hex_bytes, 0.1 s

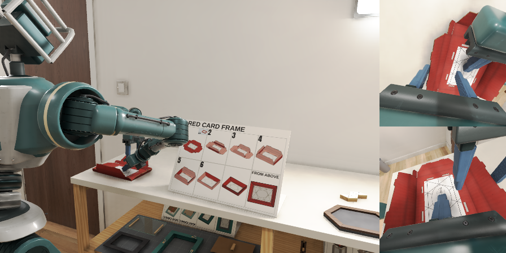R -294 471 1262, -66 63 41, 52 -1 86, 0. L -268 437 1332, -4 100 -8, -50 -9 -86, 63. Base. Camera 1287, 0 21 98, 100 -1 0

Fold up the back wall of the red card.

800800800800800800FFF800800800800800800700800800800
